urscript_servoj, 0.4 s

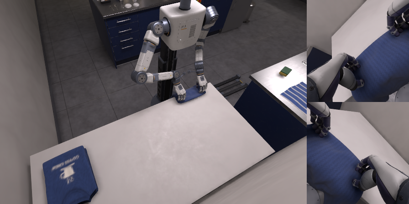R joints 32 39 -101 116 -13 -72 93, 309 -90 22, 0 0 -100, 98 17 0, 26, tips 15 27 124, 20 68 125, 4 69 125, -12 64 121, -28 66 110. L joints -27 15 -30 117 -22 -54 35, 304 104 23, 0 0 -100, -100 10 0, 38, tips 15 -20 124, 21 -72 126, 3 -73 125, -13 -73 122, -28 -76 109. Torso joints 862. Base. Camera 1020 -689 1183, -53 25 -81, 43 90 0
servoj([0.5503, 0.6825, -1.7651, 2.0183, -0.2337, -1.2636, 1.6316]) # right
rq_move(185) # right
set_thumb([0.015, 0.027, 0.124]) # right
set_index([0.020, 0.068, 0.125]) # right
set_middle([0.004, 0.069, 0.125]) # right
set_ring([-0.012, 0.064, 0.121]) # right
set_little([-0.028, 0.066, 0.110]) # right
servoj([-0.4655, 0.2671, -0.5279, 2.0374, -0.3810, -0.9486, 0.6153]) # left
rq_move(155) # left
set_thumb([0.015, -0.020, 0.124]) # left
set_index([0.021, -0.072, 0.126]) # left
set_middle([0.003, -0.073, 0.125]) # left
set_ring([-0.013, -0.073, 0.122]) # left
set_little([-0.028, -0.076, 0.109]) # left
set_torso([0.862])
set_base([0.000, 0.000, 0.0000])

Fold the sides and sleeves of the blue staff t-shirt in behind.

servoj([0.5486, 0.6819, -1.7664, 2.0142, -0.2339, -1.2603, 1.6334]) # right
rq_move(184) # right
set_thumb([0.016, 0.027, 0.124]) # right
set_index([0.020, 0.069, 0.125]) # right
set_ring([-0.012, 0.063, 0.121]) # right
servoj([-0.4654, 0.2670, -0.5277, 2.0328, -0.3795, -0.9467, 0.6162]) # left
rq_move(149) # left
set_thumb([0.016, -0.019, 0.125]) # left
set_index([0.021, -0.073, 0.126]) # left
set_ring([-0.013, -0.074, 0.122]) # left
set_base([0.000, 0.000, -0.0001])
